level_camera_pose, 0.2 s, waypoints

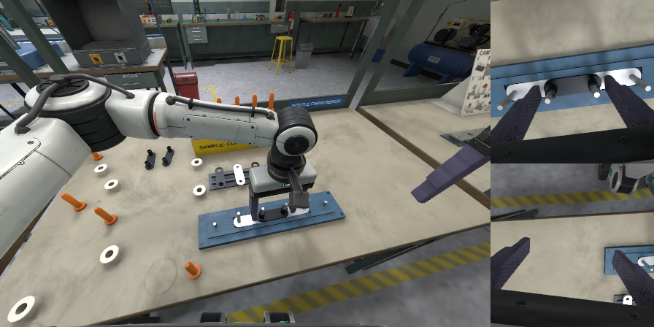R 390 252 164, 0 100 0, -100 0 0, 128. L 76 409 213, 1 100 0, -98 1 -21, 98. Base. Camera 451, 0 72 69, 100 0 0
R597563291500600500400500500128 L519602303501600500402501479098 B500500500

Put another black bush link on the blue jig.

L519597303500600500402500479098
